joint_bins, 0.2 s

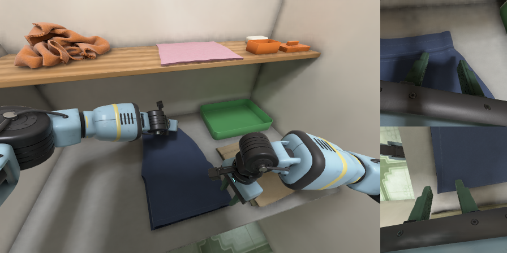R joints 91 44 -76 128 -103 91 -29, 368 -137 865, -5 14 -99, 94 34 0, 40. L joints 117 16 -116 73 -127 42 74, 712 70 857, 67 -14 -73, -19 -98 2, 50. Torso joints 409. Base. Head -3 42. Camera 196 -4 1322, 74 -4 -67, -5 -100 0

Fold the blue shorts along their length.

130 124 129 122 130 129 127 93 134 144 126 149 136 121 111 116 128 128 128 128 128 128
